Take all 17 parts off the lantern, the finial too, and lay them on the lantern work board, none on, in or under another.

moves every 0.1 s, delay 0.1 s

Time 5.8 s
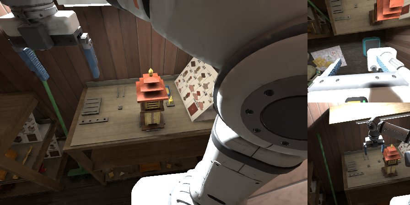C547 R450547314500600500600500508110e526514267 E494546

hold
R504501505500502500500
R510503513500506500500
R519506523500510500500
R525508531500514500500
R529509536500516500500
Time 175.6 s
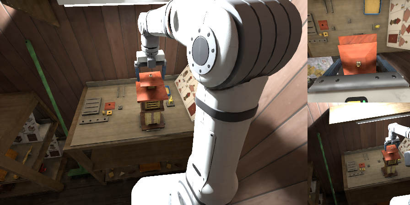C547 R497595375500600500599500514105e525518289 E494546

R501493500
R501493500
R500493500
R500494501
R500494501
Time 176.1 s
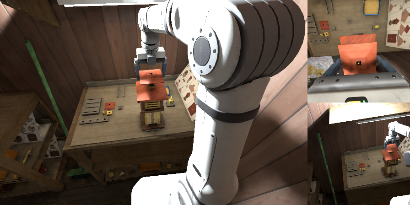C547 R497591375500600500599500514105e525518288 E494546

R500494500
R500493500
R500493500
R500493500
R500494499
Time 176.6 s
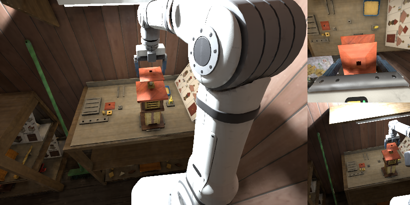C547 R497588375500600500599500514105e525518288 E494546

R500494499
R500495499
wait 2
R500500500
R500499500
R496495499
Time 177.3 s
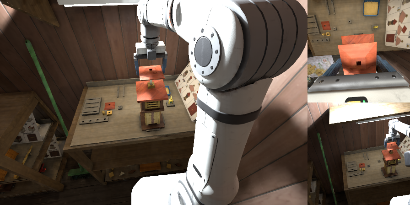C547 R497586375500600500599500514105e525517287 E494546

R490489498
R475490496
R461496493
R452500492
R451502491
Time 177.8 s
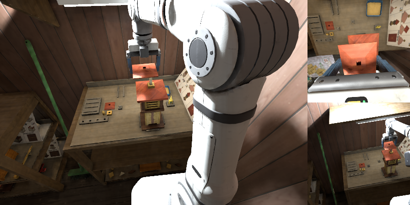C547 R488583374500600500599500514105e523518288 E494546

R455506492
R457513493
R460520496
R463527498500501500500
R465531498
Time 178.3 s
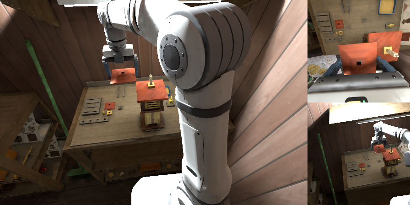C547 R465588371501600500599499514105e514520293 E494546

R466533498
R467534499
R469535500501501500500
R475536503
R482537506
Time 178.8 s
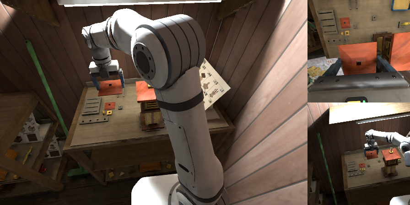C547 R448605370501600500599499512105e504526300 E494546

R491540511
R497543515
R501545516
R502545516
R503545515
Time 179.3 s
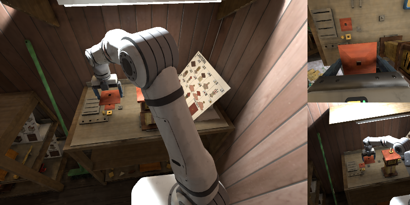C547 R443626376501600500599499512105e496533309 E494546

R505545514
R508545512
R511544509
R512544506
R513544505
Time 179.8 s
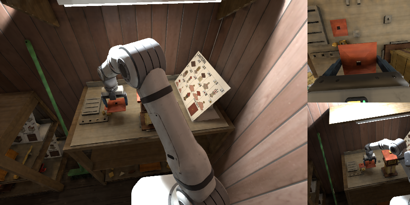C547 R446650382501600500599499512105e492542319 E494546

R511542503
R506537501
R502528499
R500520499
R500511499
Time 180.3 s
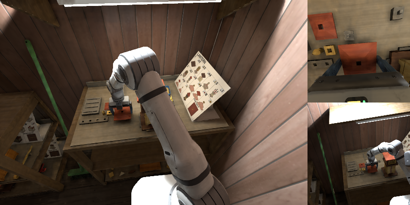C547 R450670384501600501599499512105e489550326 E494546

hold
hold
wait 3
R500501500
R500503500
R501504500
